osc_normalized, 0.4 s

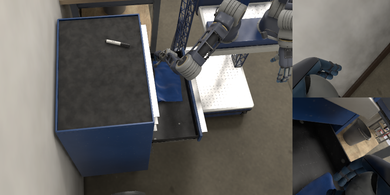R 119 -469 57, 0 0 -100, -95 -32 0, 17, tips 12 25 105, 18 54 106, 4 54 105, -10 54 102. L 617 -73 663, 0 0 -100, -100 0 0, 81, tips 13 10 103, 18 -89 104, 3 -89 105, -11 -90 102. Camera 1254 -731 1745, -46 8 -88, 12 99 3

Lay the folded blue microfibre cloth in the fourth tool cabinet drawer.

[0.047, 0.418, 0.215, 0.003, 0.006, -0.169, 0.54, 0.000, 0.000, 0.000, 0.000, 0.000, 0.000, 0.000, 0.000, 0.000, 0.000, 0.000, 0.000, -0.001, -0.002, 0.000, 0.000, 0.000, 0.000, -1.00, 0.000, 0.000, 0.000, 0.000, 0.000, 0.000, 0.000, 0.000, 0.000, 0.000, 0.000, 0.000]
